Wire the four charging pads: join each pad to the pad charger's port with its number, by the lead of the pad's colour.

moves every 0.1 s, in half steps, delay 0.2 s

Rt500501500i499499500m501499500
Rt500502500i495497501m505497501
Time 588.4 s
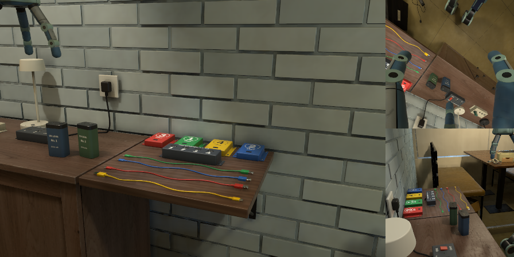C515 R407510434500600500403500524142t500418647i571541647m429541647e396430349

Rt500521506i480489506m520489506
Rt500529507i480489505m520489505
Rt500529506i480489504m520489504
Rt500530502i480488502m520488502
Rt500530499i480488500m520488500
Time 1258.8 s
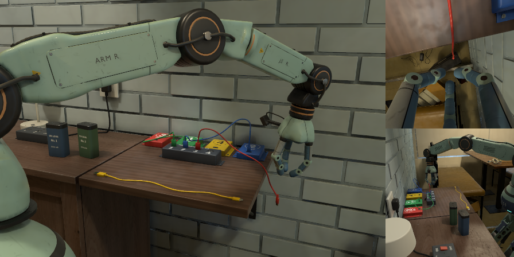C515 R564589458485599505592512538019t500483647i515509646m485509646e499506415

R504540508496522505500
R499538504498514503500
R493536503
R490532503
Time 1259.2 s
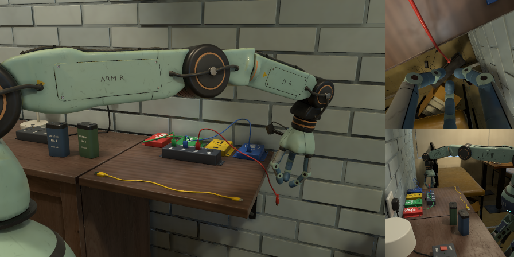C515 R564597459482598505596517522019t500483647i515509646m485509646e501521414

R490524503
R493518503
R494508501
R497502500
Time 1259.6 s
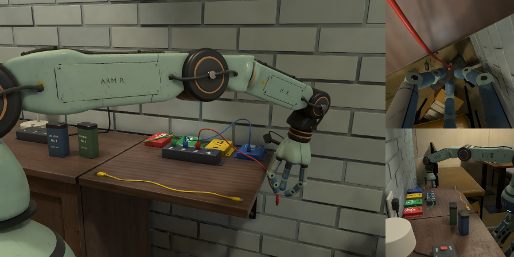C515 R563603460482598505596516522019t500483647i515509646m485509646e501520415

R500500500
hold
hold
R500504500
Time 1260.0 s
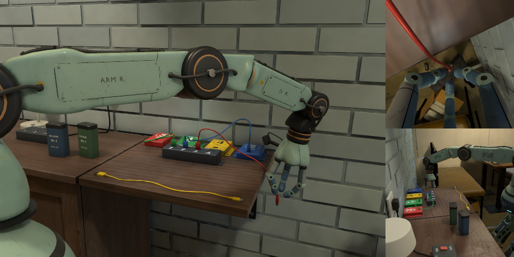C515 R562603460482598506596516522019t500483647i515509646m485509646e500519415

R499510502
R496518502
R497522500
R497522500
R496518502
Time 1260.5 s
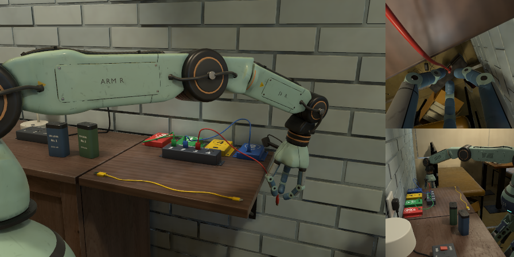C515 R562606460482598505596516522019t500483647i515509646m485509646e500521416

R496514502
R499512502
hold
hold
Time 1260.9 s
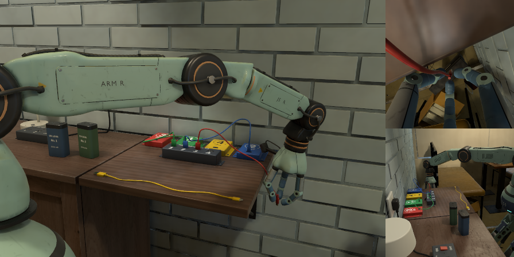C515 R561610461482598505596516522019t500483647i515509646m485509646e500523416

hold
Rt500505500i497498501m504498501
hold
Rt500506500i496497500m504497500
Rt500506500i495497500m506496500
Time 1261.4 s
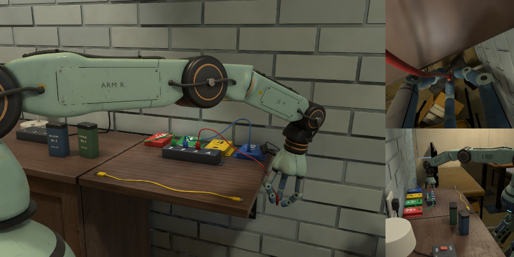C515 R561610461482598506596516522016t500485647i514508647m486508647e500523416

Rt500505500i495497500m506496500
Rt500506500i495497500
Rt500503499i496498498m504498498
Rt500506497i492495495m507496495
